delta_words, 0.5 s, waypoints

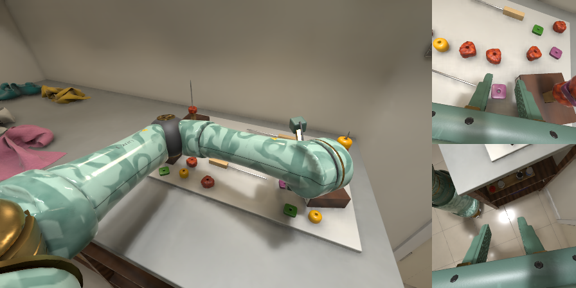R 517 155 45, -36 91 23, 55 0 84, 44. L 186 332 336, 22 70 68, 95 -1 -30, 37. Base. Head 38 37. Camera 404, 0 60 80, 100 0 0

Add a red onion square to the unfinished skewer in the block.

R right 0 L left 1 down 45 away 1 cw 2 B500500500 E500500
